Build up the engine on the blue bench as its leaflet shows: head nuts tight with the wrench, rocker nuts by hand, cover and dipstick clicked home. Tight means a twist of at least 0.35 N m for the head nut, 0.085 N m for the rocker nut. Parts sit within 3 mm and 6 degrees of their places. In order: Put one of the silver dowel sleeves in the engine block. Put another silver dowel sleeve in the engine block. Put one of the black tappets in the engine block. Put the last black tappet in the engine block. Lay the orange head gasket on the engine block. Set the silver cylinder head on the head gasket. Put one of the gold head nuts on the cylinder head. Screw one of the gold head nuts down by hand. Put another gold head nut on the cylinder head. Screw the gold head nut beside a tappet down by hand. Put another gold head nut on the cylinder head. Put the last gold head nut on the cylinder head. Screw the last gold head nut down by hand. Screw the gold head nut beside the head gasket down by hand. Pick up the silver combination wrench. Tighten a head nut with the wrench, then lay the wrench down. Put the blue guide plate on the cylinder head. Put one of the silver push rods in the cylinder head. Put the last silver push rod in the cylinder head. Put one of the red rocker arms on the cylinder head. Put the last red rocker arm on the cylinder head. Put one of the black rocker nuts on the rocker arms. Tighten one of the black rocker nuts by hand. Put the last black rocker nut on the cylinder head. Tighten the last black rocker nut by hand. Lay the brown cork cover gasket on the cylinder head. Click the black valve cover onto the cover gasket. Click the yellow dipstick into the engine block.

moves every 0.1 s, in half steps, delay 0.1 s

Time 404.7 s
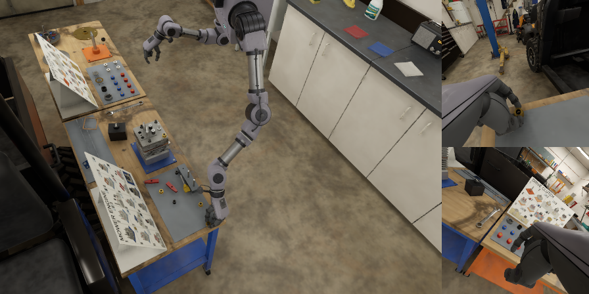C552 R425777615501600500411501454019t515522624i523571625m505543574r489540566l473537560e523745641 L516814386462591481437490577003t514467624i522440625m505456571r489460563l473462557e561730474

Lm500500497l500500498
Lm500500497r500499498
hold
Lr500499499l500499499
L500494500
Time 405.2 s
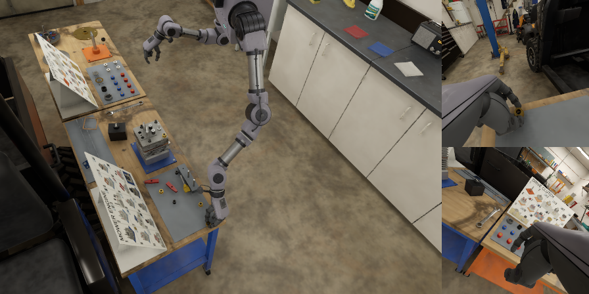C552 R425777615501600500411501454019t515522624i523571625m505543574r489540566l473537560e523745641 L516814386462591481437490577004t515467624i522439626m505456567r488459560l473462555e561730474

L500486500
L500472498
L498458498
L493438506500504500500
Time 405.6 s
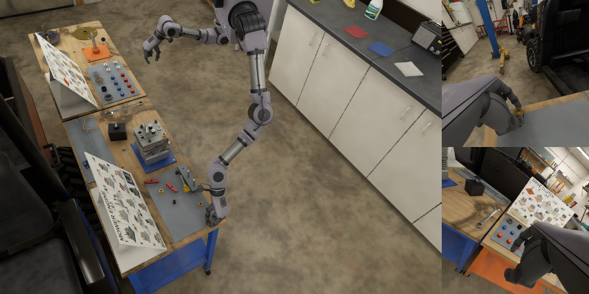C552 R425777615501600500411501454019t515522624i523571625m505543574r489540566l473537560e523745641 L516810386462591481437490577004t515467624i522439626m505456567r488459560l473462554e563729473

L487428515500508500500i499505498
L470434533500518500500t501495499i499506498m500499499r500500499l500499499
L453446549500526500500t501493498i499507497m500499498r500499498
L443456557500532500500t502492498i499508497m500499497l500499498
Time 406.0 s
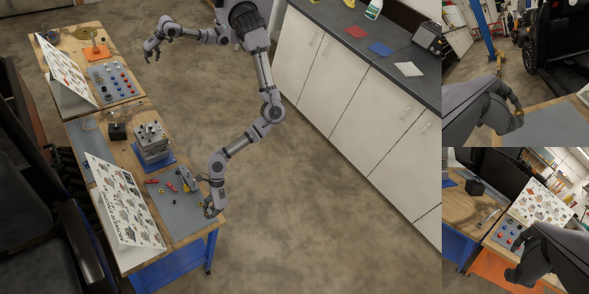C552 R426777614501600500411501454019t515522624i523571625m505543574r489540566l473537560e523745641 L512796391461591484444491582004t515467624i522440625m505456566r488459559l473461554e574721469

L443460557502532502500t502491497i499509497r500499498l500499498
L443458557502532502500t502490497i499510497m500500498
L443458557500532500500
L443460557500534500500r500499499l500500499
